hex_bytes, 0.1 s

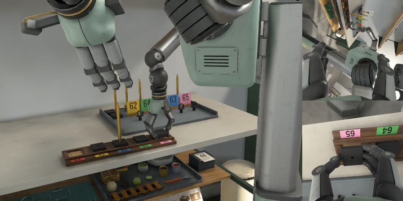R 22 484 1246, 0 100 -1, -92 0 -39, 46, tips 0 -33 144, 23 30 146, 0 30 146, -23 30 147. L -73 49 560, 17 47 87, -9 -87 49, 126, tips 0 76 145, 23 -74 147, 0 -74 147, -23 -74 147. Base. Camera 527, -1 27 96, 100 3 0

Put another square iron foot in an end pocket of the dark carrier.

801803812800800800C0F800800800800800800800800800800800800800800800800800800000800800800800800800800800800800800800800800800
